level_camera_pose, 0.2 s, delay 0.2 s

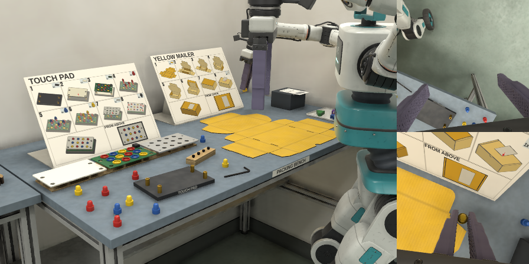R 200 411 1943, -19 98 11, 53 0 85, 18. L 133 220 945, 0 100 0, -22 0 -98, 128. Base. Camera 1354, 0 30 95, 100 0 0
R550603736481598511553500585018 L533555486500600500478500402128 B500500500

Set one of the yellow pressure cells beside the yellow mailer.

R540604717478597510544501590012
